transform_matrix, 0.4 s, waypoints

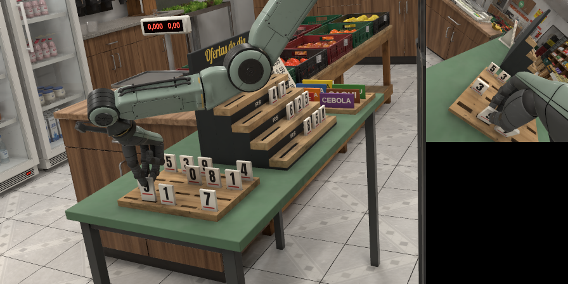R 618 101 866, 0 -1 -100, -26 -97 1, 3, tips 19 44 149, 31 65 150, 9 67 150, -13 50 69. Base. Camera 19 1319 1391, 30 -90 -32, -95 -27 -13
matrix: 0.967 -0.256 0.000 0.618 -0.256 -0.967 -0.013 0.101 0.003 0.012 -1.000 0.866; gripper: 0.003; thumb: 0.019 0.044 0.149; index: 0.031 0.065 0.150; middle: 0.009 0.067 0.150; ring: -0.013 0.050 0.069
base: 0.000 0.000 0.000

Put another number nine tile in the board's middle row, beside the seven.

matrix: 0.992 -0.126 0.002 0.612 -0.126 -0.992 -0.018 0.082 0.004 0.018 -1.000 0.883; gripper: 0.001; thumb: 0.020 0.057 0.145; index: 0.030 0.058 0.148; middle: 0.008 0.061 0.147; ring: -0.014 0.051 0.068
